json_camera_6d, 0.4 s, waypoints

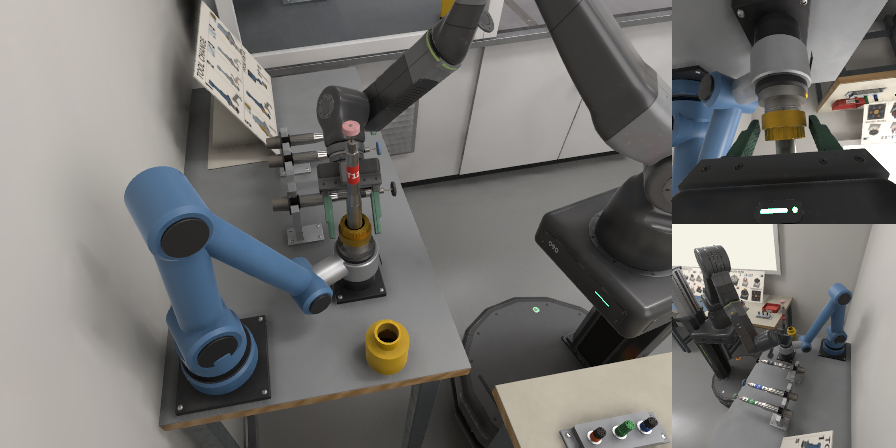R 33 10 790, 11 99 -12, 99 -11 1, 70. Camera 758, -6 -66 -75
{"arm": {"position": [0.033, 0.010, 0.790], "rotation": [0.000, 0.121, 0.993, 0.994, -0.106, 0.013], "gripper": 0.070}}

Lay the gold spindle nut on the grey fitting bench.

{"arm": {"position": [0.031, 0.010, 0.788], "rotation": [0.250, 0.142, 0.958, 0.930, 0.240, -0.278], "gripper": 0.070}}
